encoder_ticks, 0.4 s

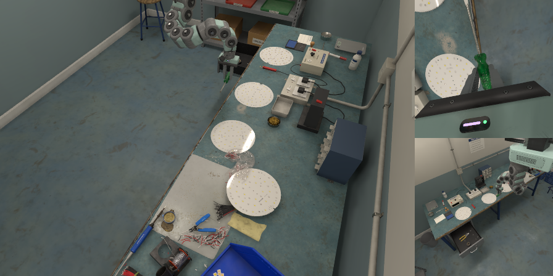R joints 25 1 31 35 73 -38 116, 414 -127 906, 0 0 -100, -100 8 0, 26. Torso joints 415. Base. Camera 672 -1483 1939, -18 63 -76, 96 27 0
2332,2064,2396,2443,2882,1614,3367,26,415,0,0,2048

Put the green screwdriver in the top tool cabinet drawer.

2334,2064,2396,2444,2883,1614,3367,0,415,18,128,2078
